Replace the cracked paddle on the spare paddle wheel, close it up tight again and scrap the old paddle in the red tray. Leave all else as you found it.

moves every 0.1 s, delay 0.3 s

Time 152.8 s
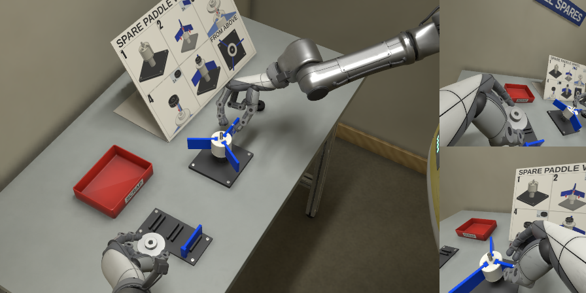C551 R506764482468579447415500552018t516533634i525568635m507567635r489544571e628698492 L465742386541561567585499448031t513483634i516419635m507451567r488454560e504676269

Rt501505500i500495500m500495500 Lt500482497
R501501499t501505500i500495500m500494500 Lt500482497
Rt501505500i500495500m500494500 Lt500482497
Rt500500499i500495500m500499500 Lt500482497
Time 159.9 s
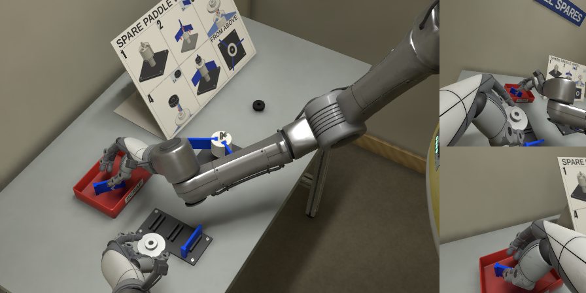C551 R436767449440578483465493593026t515529634i525572635m507572635r489543570e561719447 L465742386541561567585499448032t513483634i517420635m507451567r488454560e505676269

R542495471494483504500e545508518 Lt499481497
R545499469494482504500e545505521 Lt499481497
R546500468494481504500e543502521 Lt499481497
R547501467493481504500e542499521 Lt499481497
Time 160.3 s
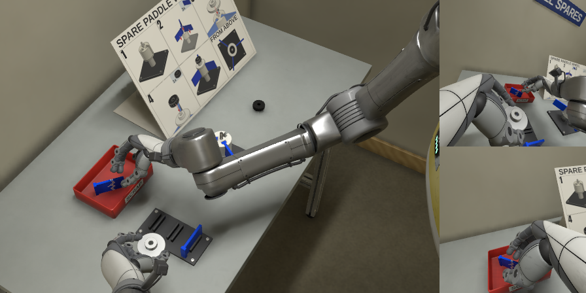C551 R448762440441575469450496586026t515529634i525572635m507572635r489543571e576723453 L465742386541561567585499448032t513483634i517420635m507451567r488454560e505676269

R546500467493481504500e539496520 Lt499481497
R546501467493481504500e535494519 Lt499481497
R543504469494482504500e530494516 Lt499481497
R537508474495485503500e524496511 Lt499481497
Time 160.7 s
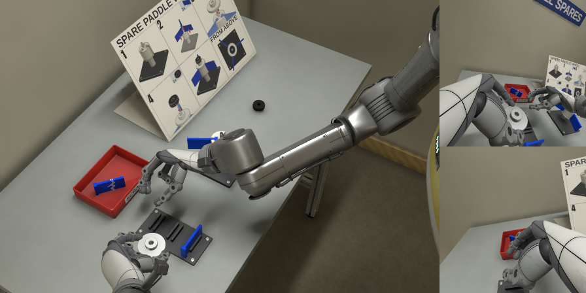C551 R469762424449568447428500569026t515529634i525572635m507572635r489543571e594723461 L465742386541561567585499448032t513483634i517420635m507451567r488454560e504676269

R528513480496488503500e517498504 Lt499481497
R518517487496492502500e510501497 Lt499481497
R510517493 Lt499481497
R504514497499498500500 Lt499481497
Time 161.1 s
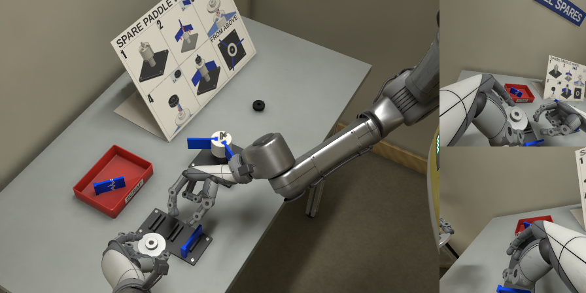C551 R482765415457563435417500555026t515529634i525572635m507572635r489543571e605722465 L466742386541561567585499448032t513483634i517420635m507451567r488454560e504676269

R502509499 Lt499481497
Lt499481497
Lt499481497
Lt499481497
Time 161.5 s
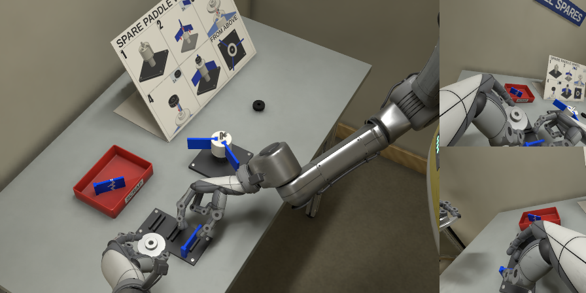C551 R484771413459561432414500552026t515529634i525572635m507572635r489543571e607723462 L465742386541561567585499448032t513483634i517420635m507451567r488454560e504676269

Lt499481497
R501500500t500503500i500497500m500497500 Lt499481497
R501502500t501504500i500495500m500495500 Lt499481497
R500506500t501504500i500495500m500495500 Lt499481497
R500510500t501504500i500495500m500495500 Lt499481497i501517497
R500513500i500495500m500495500 Lt499481497
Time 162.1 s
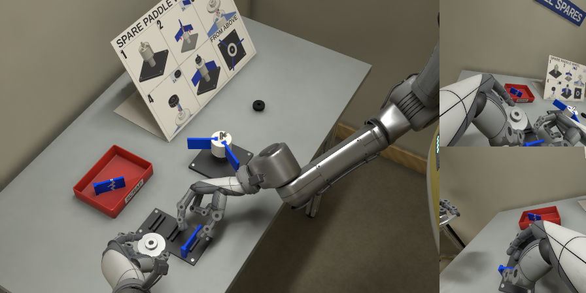C551 R484771413459561432415500552023t515531634i525570636m507570635r489543571e607723462 L465742386541561567585499448032t513483634i517420635m507451567r488454560e504676269

R501515500t500503501i500495500m500494500 Lt499481497
R501513500t500503501i500494500m500494500 Lt499482496
R501510500t501504500i500494500m500494500 Lt499482496
R501507500501501500500t501506500i500494500m500494500 Lt499482497
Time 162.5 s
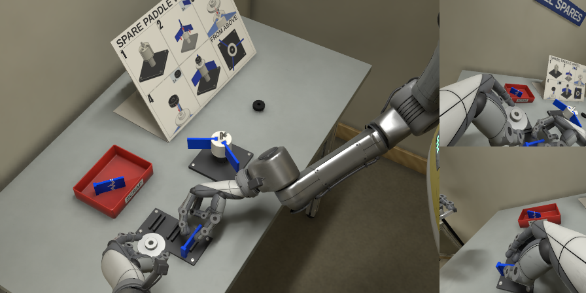C551 R484776413459561432414501552010t516536634i525563636m507562636r489543571e607725458 L465742386541561567585499448032t513483634i516420636m507451567r488454560e504676269

Rt500503500i500497500m500499500 Lt499482497
R502505499t501508497i499497498m499498498 Lt499482497
Rt502515495i498494497m499494497r500500497 Lt499482497
R502504500t502518493i498492496m498492496 Lt499482497
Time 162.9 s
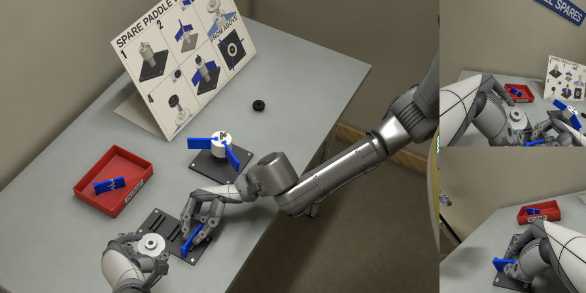C551 R484778413458561433415500552003t516538635i526558636m508557636r489543571e607725455 L466742386541561567585500448032t513483634i516420636m507451567r488454560e504676269

R502501500t502517494r500500497 Lt498482497
R503495500t502517494i498491497m499492497r500500497 Lt498482497
R503485502t501516494i498490496m499491496r500500497 Lt498482497
R503474506t501514495i498492497m500493497r500500497 Lt498482497
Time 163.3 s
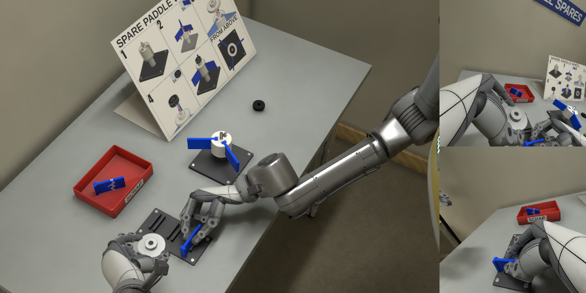C551 R483778413458561433415500552001t517541634i526558635m507558635r489543568e607726455 L465742386541561567585499448032t513483634i516420636m507451567r488454560e504676269

R506470515t501512496i498493497m500494497r500501497 Lt498482497
R510470527t501514495r500501497e505480542 L502499500t498482497
R514472539t501516495i498492497m499493497r500501497e509475547 Lt498482497
R515473546t501517494i498491497r500501498e512472547 Lt498482497
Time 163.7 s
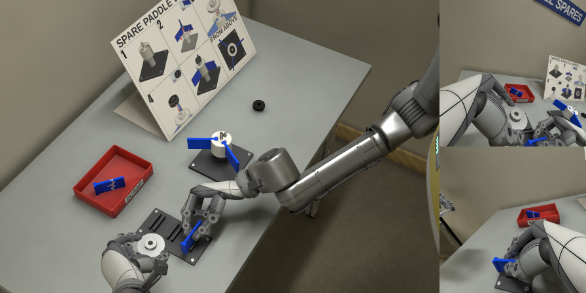C551 R485770416459562433415500553001t517540634i525557635m507557635r489544564e608722463 L465742386541561567585499448032t513483634i516420636m507451567r488454560e504676269

R516475548t501517494r500501499e514470544 Lt498482497
R516474548t501517494m499492496r500502499e514467542 Lt498482497i503518496
R516474547t501517494e514465538 Lt498482497
R516474547t501517494i498491496e514464535 Lt498482497
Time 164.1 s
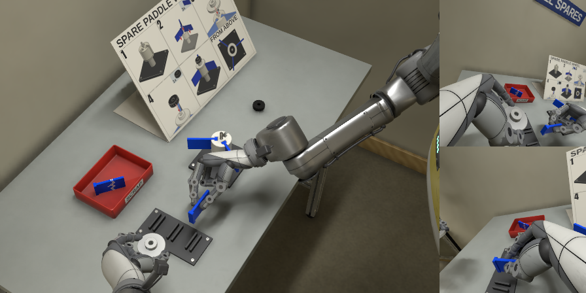C551 R490761431459562433415500553001t517540634i525558636m507557635r489545561e614711482 L466742386541561567585499448032t513483634i516420636m507451567r488454560e504676269

R516474548t500515495i499492497m500494497 Lt498482497i501517496
R516476548t500516494m500493496 Lt498481497
R516479548t501517494i498491496 Lt498481497
R516487547t500517494m499492496 Lt498481497
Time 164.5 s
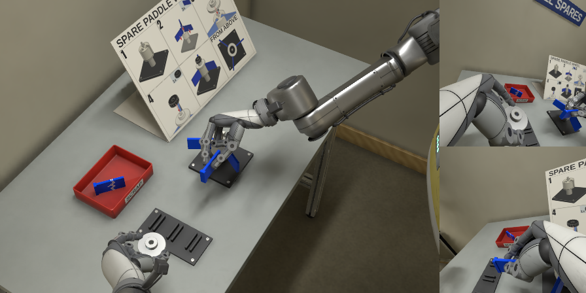C551 R496750451459562433415500553001t517540634i525557636m506557635r489547560e620697497 L465742386541561567585499448032t513483634i518420635m507451567r488454560e504676269

R516499546t500517494 Lt498481497
R515509542t500515495i498492497m499493497 Lt498481497
R512517532t500514495i498493497m499494497 Lt498481497
R507520520t500515495i498492497m499493497 Lt498481497
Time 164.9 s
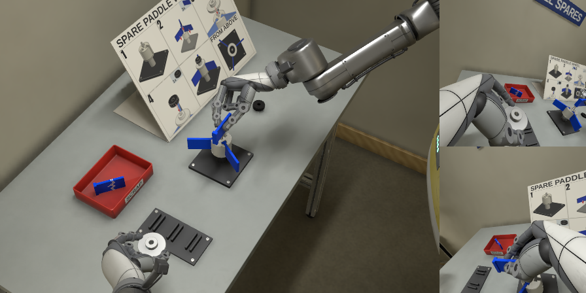C551 R502744471459562433415500552001t517540634i526557635m507557635r489547560e627684504 L466742386541561567585499448032t513483634i517420635m507451567r488454560e504676269

R504521509t500517494i498491497m499492496 Lt498481497
R502518502500500500500t500517494 Lt498481497
R501513499t500517494 Lt498481497
R501507498t500515495i498492497m500493497 Lt498481497
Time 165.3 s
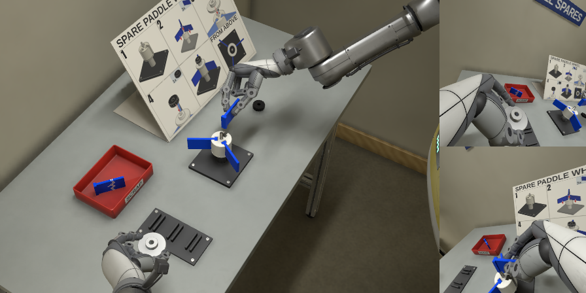C551 R506751483459562433415500552001t517540634i526557635m506557635r489547560e628686503 L466742387541561567585499448032t513483634i517420635m507451567r488454560e504676269

Rt499512496i498494497m500495497 Lt499481497
R501500499t499512496 Lt499481497
Rt499512496 Lt499481497
Rt499512496m500495498 Lt499481497
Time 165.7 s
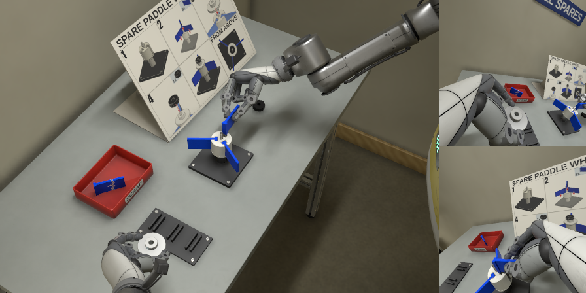C551 R506756483459561433415500552001t517540634i526557636m507557635r489547560e627688501 L465742386541561567585499448032t513483634i517420635m507451567r488454560e504676269

Rt499512496 Lt499481497
Rt499512496 Lt499481497
R501498498t499512496 Lt499481497
Rt499512496 Lt499481497
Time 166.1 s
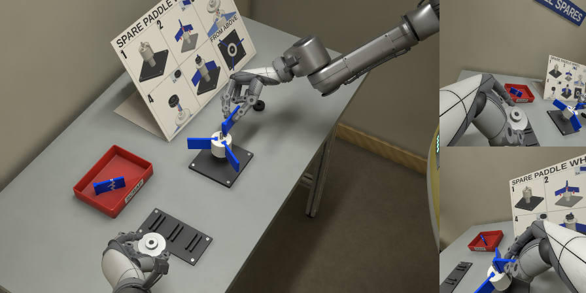C551 R506756483459562433415500552001t517540634i525558635m507557635r489547560e627688501 L466742386541561567585499448032t513483634i517420635m507451567r488454560e504676269

Rt499512496 Lt499481497
Rt499512496 Lt499481497
Rt499512496 Lt499481497
Rt499512496m499494497 Lt499481497
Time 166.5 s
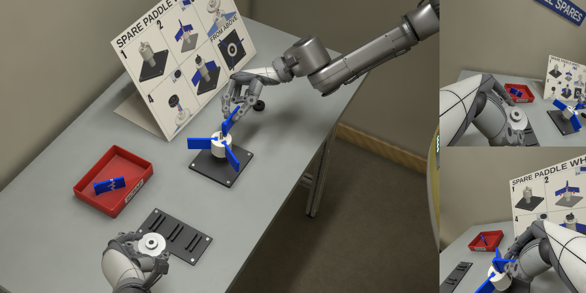C551 R506756483459562433415500552001t517540634i525558635m507557635r489547560e627688501 L466742386541561567585499448032t513483634i517420635m507451567r488454560e504676269

R501499499502500501500t498512496 Lt499481497
R501499499503501501500t498512496 Lt499481497
R501501499504501502500t498512496 Lt499481497
R501502498504501502500t498512496 Lt499481497
R501504498t498512496 Lt499481497
R501505499t498512496 Lt499481497
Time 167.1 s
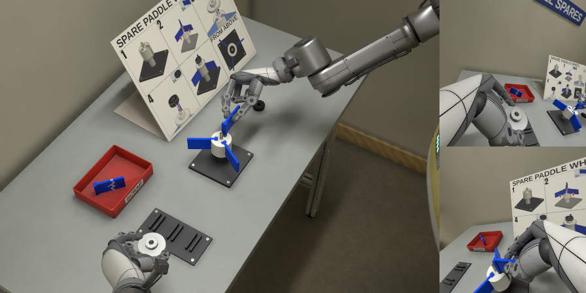C551 R506757483457564436415497553001t517540634i525558635m507557635r489547560e628690500 L466742386541561567585499448032t513483634i517420635m507451567r488454560e504676269

R501505499t498512496 Lt499481497
R500504499t498512496 Lt499481497
Rt498512496 Lt499481497
Rt498512496 Lt499481497
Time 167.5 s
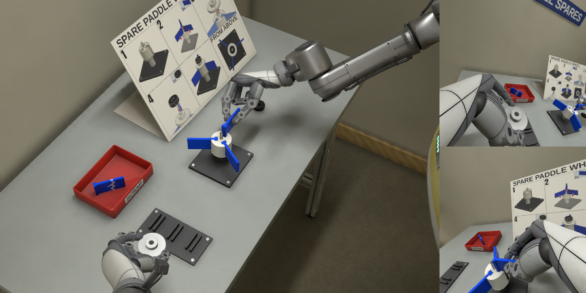C551 R506759483457564437415495553001t517540634i525558635m507557635r489547560e628693498 L465742386541561567585499448032t513483634i517420635m507451567r488454560e504676269

Rt498512496 Lt499481497
Rt498512496 Lt499481497
R501499499t497512496 Lt499481497
R501501499t497512496 Lt499481497
R501504499t497512496 Lt499481497
R501507499t497512496 Lt499481497
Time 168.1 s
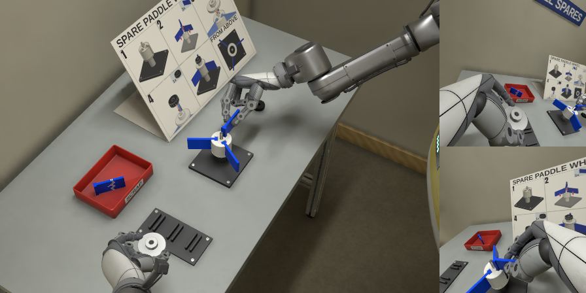C551 R506759483457564437416495553001t517540634i525558635m507557635r489547560e628693497 L466742386541561567585499448032t513483634i517420635m507451567r488454560e504676269

R501509499t497512496 Lt499481497
R501511499t497512496 Lt499481497
R501511499t497512496 Lt499481497
R501509499t497512496i499494498 Lt499481497
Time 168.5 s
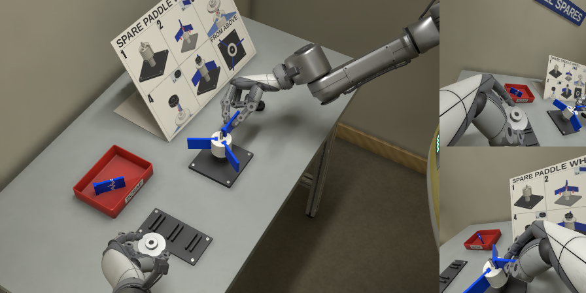C551 R506762483457564437415495553001t517540634i525558635m507557635r489547560e628695496 L466742386541561567585499448032t513483634i517420635m507451567r488454560e504676269

R501506499t497512496 Lt499481497
R501503499t497512496 Lt499481497
Rt497512496 Lt499481497
Rt497512496 Lt499481497
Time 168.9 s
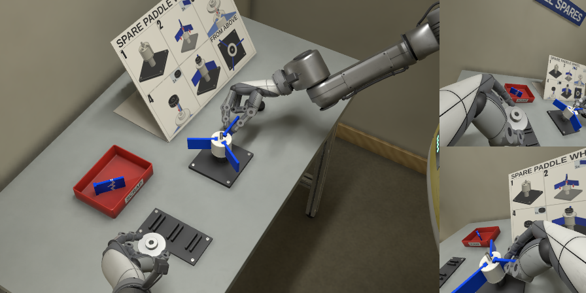C551 R506766483457564437415495553001t517540634i526558635m507557635r489547560e627697494 L465742386541561567585499448032t513483634i517420635m507451567r488454560e504676269

Rt497512496 Lt499481497
Rt497509497i499495498m500495498 Lt499481497
Rt499504499i499498499m500498499 Lt499481497
Rt500499500i500501500m500501500 Lt499481497
Lt499481497
Ri500501500m500501500 Lt499481497
R501498499t500499500i500501500m500501500 Lt499481497
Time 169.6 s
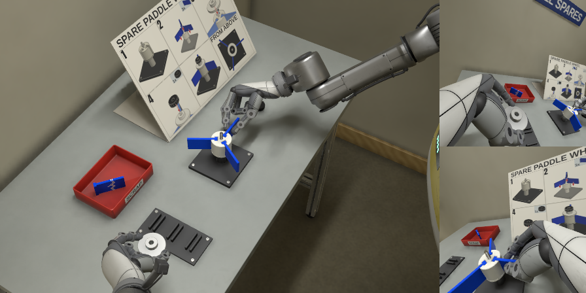C551 R506767483457564437416495553004t516538635i526559636m507559635r489547560e626698494 L466742386541561567585499448032t513483634i517420635m507451567r488454560e504676269

R501497499t500498500i500503500m500503500 L501499500t499481497
R501492499t499494500i500507500m500507500r500499503 L503499504t499481497
R501487499t499492500i500510500m500510500r500499505 L505500510t499481497
R502481501501500499500t498490500i500511500m500511500r500499506 L510500522t499481497
R503477503503500498500t498490500i500511500m500511500r500499506 L514501533t499481497
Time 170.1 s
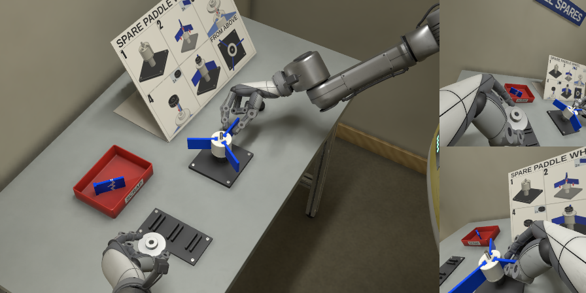C551 R506766483457564437416495553011t516536635i526563635m507562635r489547561e627697494 L466742387541561567585499448032t513483634i517420635m507451567r488454560e504676270

R505479508506499497500t498490499i500511500m500511500r500499505 L519501544t499481497
R508485513509497496500t498490499i500511500m500511500r500498504 L520501550t499481497
R510492518512496494500m500508500 L521501553t499481497
R513497522515496492500t499497500 L521501553t499481497e501519542
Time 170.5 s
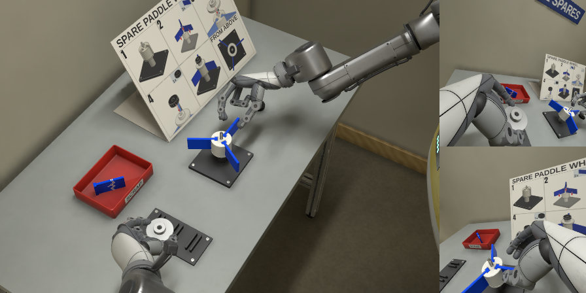C551 R507757485459569441415495552041t514522634i526579635m507579635r489545569e629690500 L472743403542561567585499448032t513483634i517420635m507451567r488454560e504682278

R513499523516496491500 L522501553t499481497e502517544
R514501523517496490500 L522501552t500481497
R514501523517496490500e483464521 L522501552t500481497
R514501523517496491500e482464519 L522501552t500481497
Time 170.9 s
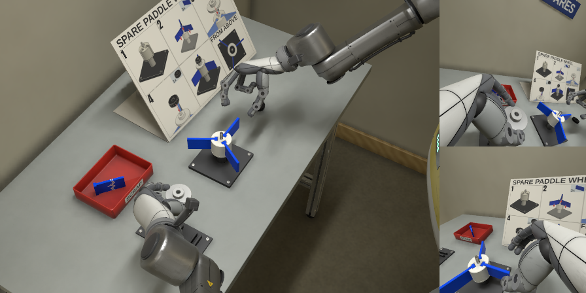C551 R512757494469582452412495547051t513517634i526584635m507585635r489543571e627677508 L479744422542561567585499448032t513483634i517420635m507451567r488454560e504689294

R514501523517496491500e481466516 L522501553t500481497
R514502523517496490500e480468514 L522501553t500481497
R514503522517496490500e481474511 L521503550t500481497
R514505522516496491500e480479509 L519505545t500481497
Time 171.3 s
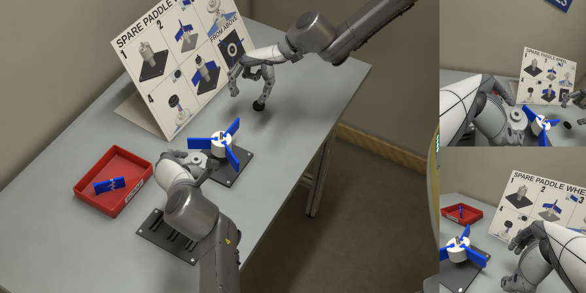C551 R518759505483595473409495542051t513517634i526584635m507585635r489543571e621663516 L487745444542561567585499448032t513483634i517420635m507451567r488454560e508695313

R512511518513496492500e483490505 L517508537t500481497
R509518514511497494500 L515512530t500481497
R506525507507498496500 L511516520t500481497e519505530
R504526503 L508516513t500481497e516504523
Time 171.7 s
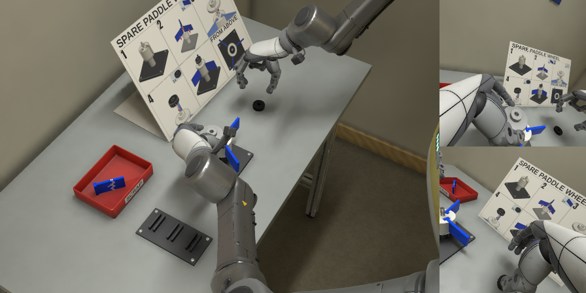C551 R523762515496600493407499536051t513517634i526584635m507585635r489543571e615654519 L495748464542561567585499447032t513483634i517420635m507451567r488454560e514698332

R502522500501500499500 L505512506t500481497
R501515499 L504507503t500481497
R500507498 L502503500t500481497
Lt500481497
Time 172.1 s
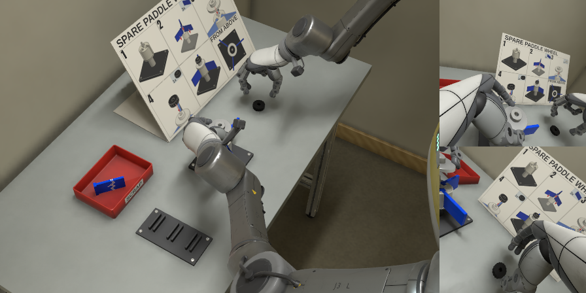C551 R525773518500600499406500534051t513517634i526584635m507585635r489543571e613662517 L499754471542561567585499448032t513483634i517420635m507451567r488454560e521701341

R501499499 Lt500481497
Lt500481497
Rt500503500i500498500m500498500 Lt500481497
R501501499t501506500i500495500m500495500 L501500499t500481497
R501504499i500495500m500495500 L501501499t500481497
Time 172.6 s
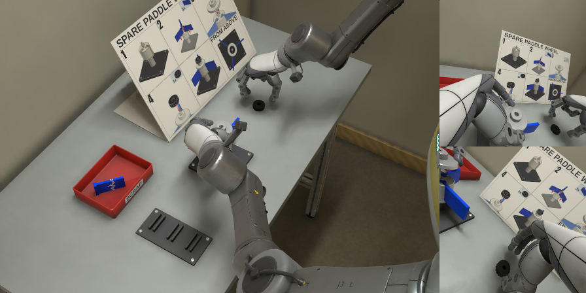C551 R525775518500600500406500534051t513517634i526584635m507585635r489543571e613665517 L499755471541561567585499448032t513483634i517420635m507451567r488454560e522701342

R501508500t501504500i500495500m500495500 L501503498t500481497
R502511500501500500500t501504500i500495500m500495500 L501505498t500481497
R502513499i500495500m500495500 L501507498t500481497
R502513499t501503500i500495500m500495500 L501507499t500481497
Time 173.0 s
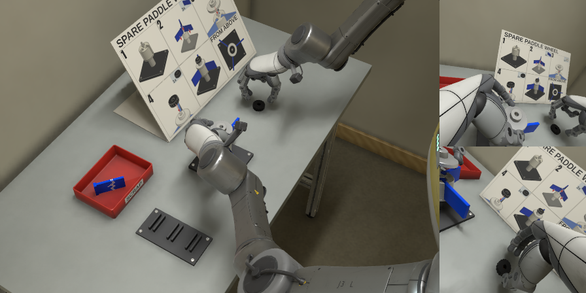C551 R525777518500600500406500534040t514522634i526579635m507579635r489543571e613667516 L499756471541561567585499448032t513483634i517420635m507451567r488454560e523702343

R501510500t501503500i500495500m500495500 L501508498t500481497
R501507500t501504500i500495500m500495500 L502510498t500481497
R501503500t500501500i500494500m500495500 L502509499t500481497
Rt500502500i499498500m500499500 L501506499t500481497
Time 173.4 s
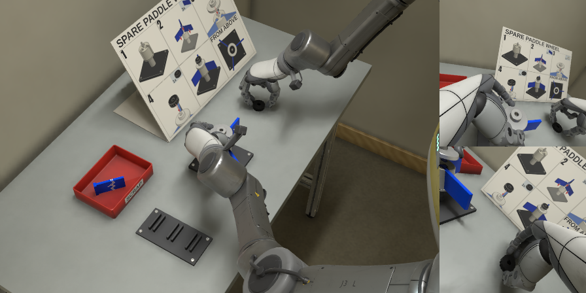C551 R526782518500600500406500534030t515526634i526572636m507573635r489543571e613672514 L499759471542561567585499448032t513483634i517420635m507451567r488454560e525703344

Rt501509498i499496498m500497498r500500499 Lt500481497
Rt501516496i499494497m500495497r500500497 L501500499t500481497
Rt502518495i499492497m499493497 Lt500481497
Rt501517496i498491498r500500497 L501499499t500481497
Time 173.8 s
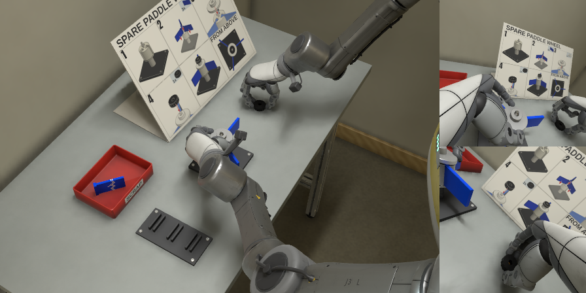C551 R526783518500600500406500534027t515527634i526570635m507570635r489543570e613673513 L499763471541561567585499448032t513483634i517420635m507451567r488454560e528704346

Rt501516496r500500497 Lt500485498i501513498
Rt501516496m500493498r500500497 Lt500494499i500505499
Rt501516496r500500497 Lt500501500i500499500
R500498499t501516496r500501497
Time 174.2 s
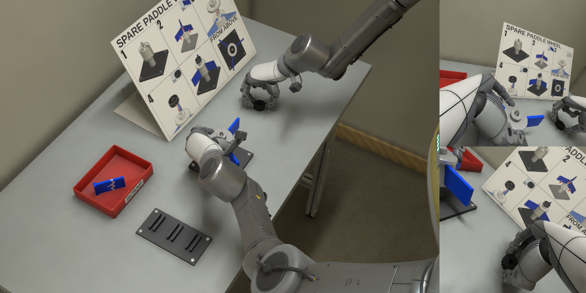C551 R526783518500600500406500534026t515528634i526570635m506570635r489543566e613673513 L499763471541561567585499448032t513483634i517420635m507451567r488454560e528704346

R501495499t501516496r500501497 Lt500501500
R501485499t501516496 L501498499i500499500
R501474499t501516496r500501498 L501497499t500502500i500498500
R500461499t500516496 L501491498t499506500i500492500m500501503r500501503
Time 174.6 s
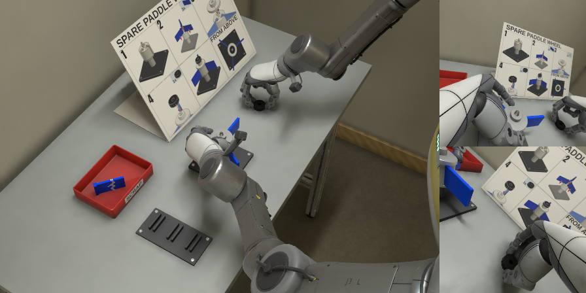C551 R526782518500600500406500534026t515528634i525570635m506570635r489544562e613673513 L499763471541561567585499448035t513486634i517418635m507451567r488454560e528704346

R500452497500499500500t500516496r500502499e497453515 L501485498t499508500i500490500m500501506r500501506
R498451494500497500500t500516496e494454513 L500479496t499508500i500489500m500500506
R495456489500494500500t500516496e492458510 L498475492t499504500m500500507r501501506
R491468481500489500500t500516496 L495475483t500501500m500500506r501501505
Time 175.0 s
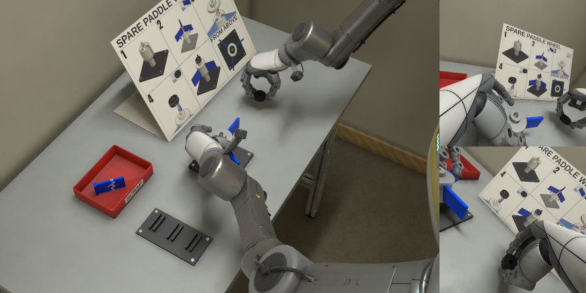C551 R525769518500600501406500534026t515528634i525570635m506570635r489546561e613659518 L499760471541561567585499448043t512491634i517411635m507452571r488455563e526703344

R488478475500484500500t500516496 L491479472m500501505r500501504
R485486470499481500500t500516496 L486485461i499500500
R484490468499480500500t500516496 L482490452e477489456
R483491466500480500500t500516496 L480493447r500500501e479488453
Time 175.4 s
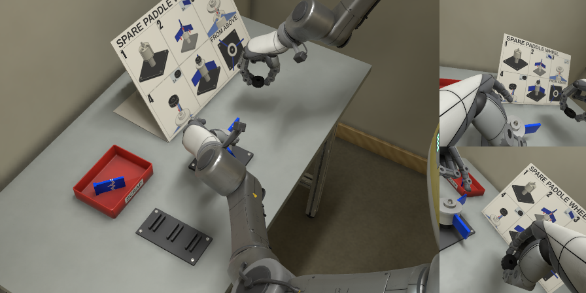C551 R521755510500600501401499517026t515528634i525570635m506570635r489547561e610646521 L496750463541562567586500448050t511495634i517404635m507453579r489456570e517700334

R483492466500479500500t500516496 L479494445e482487452
R483492467500479500500t499516496 L480495445e485487453
R483492467499480500500t499516496 L479495445e487485454
R483492467499480500500t499516496 L479495445e489483455
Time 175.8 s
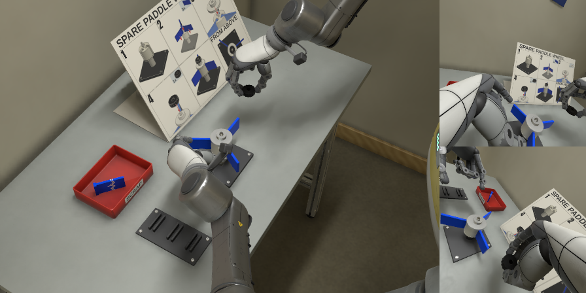C551 R515752498500600501400500492026t515528634i525570635m506570635r489547561e603645522 L489748445541562567586500449050t511494634i516404635m507453580r489456571e509697314

R483492467500479500500t499516496 L480494445e491482457
R483492467500479500500t499516496 L480494445e493481458
R484493467500480500500t499516496 L479495445e495480460
R486497472500484499500t499516496 L479495445e497479463
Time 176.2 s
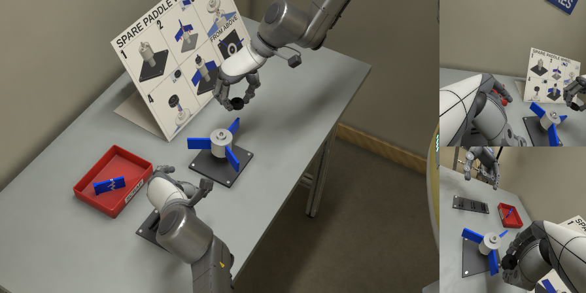C551 R506749484499600501409500460026t515528634i525570635m506570635r489547561e591642522 L479745420541562567586500448050t511494634i516404635m507453580r489456571e506691295

R489502479500487499500t499516496 L480494446e498478465
R494508486500491500500t499516496 L482495451e499480470
R498511491499495500500t499516496 L484496457e499483476
R500510496t498516496 L490497468500501500500e500487484
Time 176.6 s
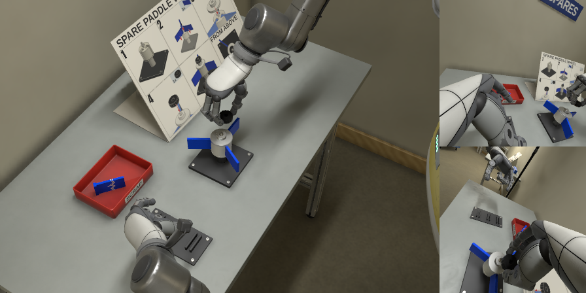C551 R501749474500600501418500442026t515528634i525570635m506570635r489547561e577639520 L471744401541561567586500448050t511494634i516404635m507453580r489456571e505683278

R501507498t498516496 L493497479e500492491
R501504499t498516496 L497498490e499496497
Rt498516496 Le498498500
Rt498516496 L501499499
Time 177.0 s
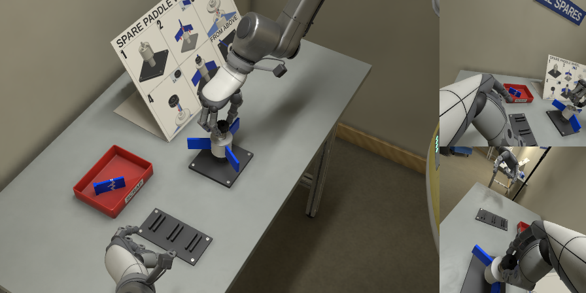C551 R500753472500600500421500438026t515528634i525570635m506570635r489547561e574643519 L466742387541561567585500448050t511494634i516404635m507453580r489456571e505678270

Rt498516496
Rt498516496
R501499499t498516496
R500500499t498516496
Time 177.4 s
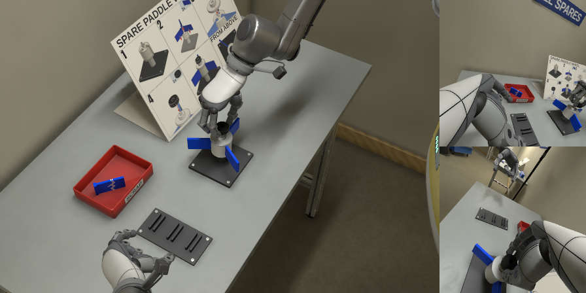C551 R500753472500600500421500439026t515528634i525570635m506570635r489547561e574644519 L466742387541561567585500448050t511494634i516404635m507453580r489456571e505677269

R499502499t498516496
R499504499t498516496
R500504499t497516496
R501503498501501500500t497516496
R501501499501510501500t497516496
R501500499500522501500t497516496
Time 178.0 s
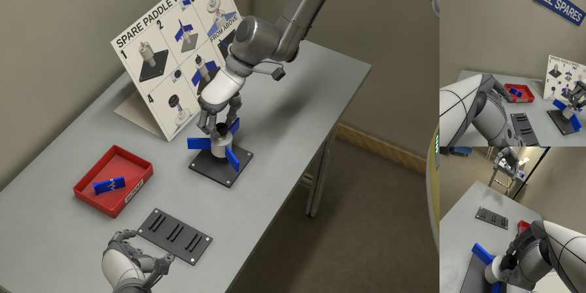C551 R500755472500600500421500439026t515528634i525571636m506570635r489547561e574645519 L466743387541561567585500448050t511494634i516404635m507453580r489456571e505677269

R501500500500538500500t497517495m500494498
R501500499500550500500t497517496e519531497
R501500499500556501500t497517495
R500500499501558501500t497517496e498539489
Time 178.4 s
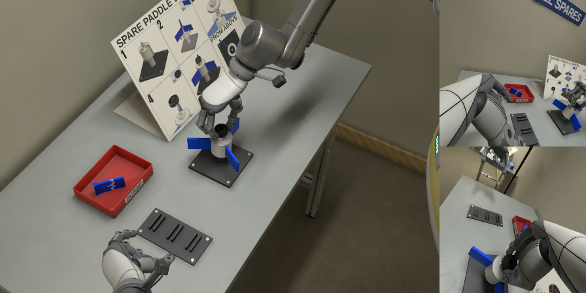C551 R499755472500600500407500464026t515528634i525570635m506569635r489547561e580651519 L466742386541561567585500448050t511494634i516404635m507453580r489456571e505677269

R500500499501559500500t497517496i499492498
R500500499501559500500t497517495e480545479
R501500499501559500500t497518495m500495498
R501500498501557500500t497518495e473546470
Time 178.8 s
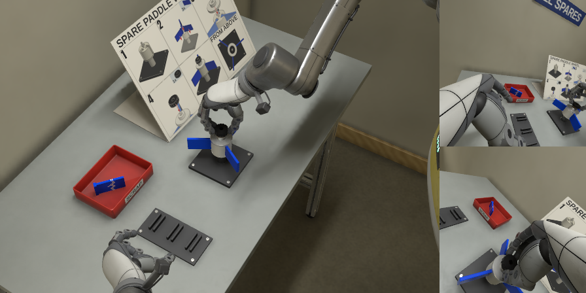C551 R499755472500600499409500541026t515527634i526569635m507569635r489547561e582665516 L466742386541561567585500448050t511494634i516404635m507453580r489456571e505677269

R501500498501548500500t497518495
R500500498501536499500t497518495
R500500498501521499500t497517495
Rt497517495
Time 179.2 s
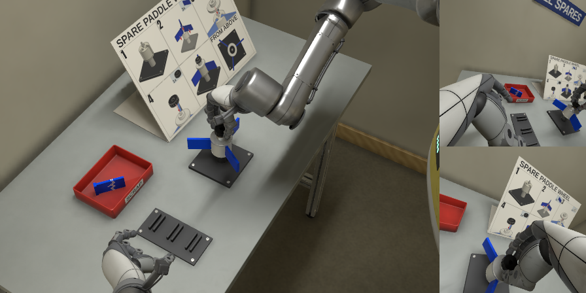C551 R500755472499600499463500593026t515527634i526569635m507569635r489547561e574682506 L466743387541561567585500448050t511494634i516404635m507453580r489456571e505677269

R500500499t496517495
Rt496517495
Rt497513497i499494498m500495499
Rt499505499i500498499m500498499
